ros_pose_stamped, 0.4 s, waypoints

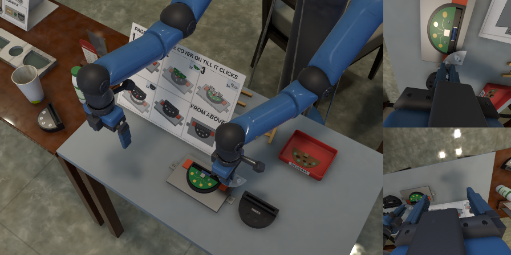R 724 -233 1040, 0 0 -100, 0 -100 0, 94. L 590 58 877, -1 0 -100, -100 1 1, 11. Camera 1107 329 1995, -45 -34 -83, -57 82 -3
right_pose: {position: {x: 0.7237, y: -0.2334, z: 1.0403}, orientation: {x: 1.000, y: 0.000, z: 0.000, w: 0.000}}
right_gripper: {position: 0.0940}
left_pose: {position: {x: 0.5904, y: 0.0583, z: 0.8765}, orientation: {x: 0.705, y: -0.710, z: -0.003, w: 0.002}}
left_gripper: {position: 0.0111}

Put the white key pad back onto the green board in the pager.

right_pose: {position: {x: 0.7234, y: -0.2333, z: 1.0405}, orientation: {x: 1.000, y: 0.000, z: 0.000, w: 0.000}}
left_pose: {position: {x: 0.6322, y: -0.0011, z: 0.8759}, orientation: {x: 0.705, y: -0.709, z: 0.001, w: 0.000}}
left_gripper: {position: 0.0072}
